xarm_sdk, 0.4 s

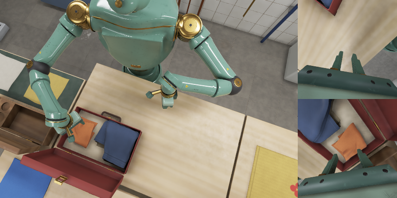R 550 -232 128, 3 2 -100, 74 -67 1, 60. L 377 189 156, 17 0 -99, -97 -17 -16, 28. Base. Camera 637 142 1060, -29 -4 -96, -14 99 0
right.set_servo_cartesian([550.5, -232.3, 127.9, 179.3, -2.0, 47.8])
right.set_gripper_position(462)
left.set_servo_cartesian([377.1, 188.5, 155.6, -170.5, -1.7, -80.5])
left.set_gripper_position(214)
base.move(0.0, 0.0, 0.0)

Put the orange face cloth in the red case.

right.set_servo_cartesian([542.7, -231.8, 123.3, 178.0, -6.8, 37.0])
left.set_servo_cartesian([376.9, 188.3, 155.7, -170.5, -1.6, -80.5])
base.move(0.1, 0.1, 0.0)
